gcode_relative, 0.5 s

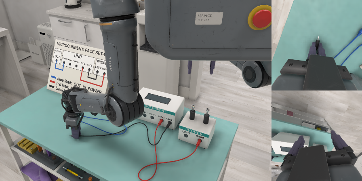R 501 -64 974, 0 0 -100, 0 -100 0, 94. L 213 502 794, 0 9 -100, 100 -2 -1, 11. Base. Camera -560 128 1549, 83 10 -55, 10 -99 -4

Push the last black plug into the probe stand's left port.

T2 G91 G1 X-0.3 Y-3.1 Z16.7 A-0.2 B-0.1 C-0.5 S0.0
